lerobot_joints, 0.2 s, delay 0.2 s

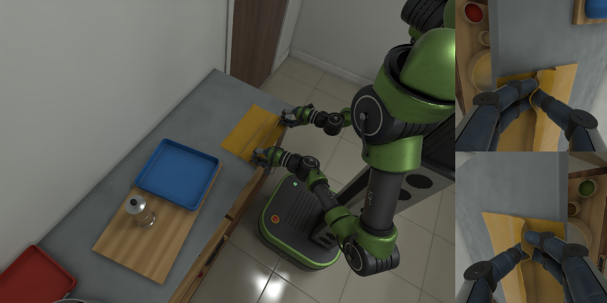R joints -60 -35 112 -88 -60 -80, 352 -101 29, 67 -1 -74, -74 0 -67, 0, tips 0 -6 145, 12 1 146, -12 2 147. L joints -44 -41 115 -95 -43 -75, 355 150 29, 67 0 -75, 75 0 67, 0, tips 0 6 145, 12 -2 147, -12 -2 147. Torso joints 606. Base. Camera 184 694 978, 26 -45 -85, -84 -55 4
{"right_j1.pos": -60.1, "right_j2.pos": -35.3, "right_j3.pos": 112.4, "right_j4.pos": -88.3, "right_j5.pos": -59.5, "right_j6.pos": -79.9, "right_grip.pos": 0, "right_thumb_x.pos": 0.0, "right_thumb_y.pos": -6.2, "right_thumb_z.pos": 145.0, "right_index_x.pos": 11.5, "right_index_y.pos": 0.6, "right_index_z.pos": 146.2, "right_middle_x.pos": -11.5, "right_middle_y.pos": 2.5, "right_middle_z.pos": 147.0, "left_j1.pos": -43.6, "left_j2.pos": -40.8, "left_j3.pos": 114.5, "left_j4.pos": -95.4, "left_j5.pos": -43.2, "left_j6.pos": -75.0, "left_grip.pos": 0, "left_thumb_x.pos": 0.0, "left_thumb_y.pos": 6.0, "left_thumb_z.pos": 145.4, "left_index_x.pos": 11.5, "left_index_y.pos": -2.0, "left_index_z.pos": 146.9, "left_middle_x.pos": -11.5, "left_middle_y.pos": -2.2, "left_middle_z.pos": 147.0, "t1.pos": 606.4, "forward.pos": 0.0, "left.pos": 0.0, "turn_left.pos": 0.0}

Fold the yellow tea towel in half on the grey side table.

{"right_j1.pos": -63.4, "right_j2.pos": -35.5, "right_j3.pos": 112.1, "right_j4.pos": -87.9, "right_j5.pos": -62.7, "right_j6.pos": -79.2, "right_grip.pos": 0, "right_thumb_x.pos": 0.0, "right_thumb_y.pos": 20.5, "right_thumb_z.pos": 128.5, "right_index_x.pos": 11.5, "right_index_y.pos": -20.4, "right_index_z.pos": 133.7, "right_middle_x.pos": -11.5, "right_middle_y.pos": -20.3, "right_middle_z.pos": 133.9, "left_j1.pos": -47.4, "left_j2.pos": -41.7, "left_j3.pos": 114.3, "left_j4.pos": -95.1, "left_j5.pos": -46.9, "left_j6.pos": -73.9, "left_grip.pos": 0, "left_thumb_x.pos": 0.0, "left_thumb_y.pos": -20.6, "left_thumb_z.pos": 128.7, "left_index_x.pos": 11.5, "left_index_y.pos": 19.6, "left_index_z.pos": 134.4, "left_middle_x.pos": -11.5, "left_middle_y.pos": 20.2, "left_middle_z.pos": 133.8, "t1.pos": 606.4, "forward.pos": 0.0, "left.pos": -0.1, "turn_left.pos": 0.0}
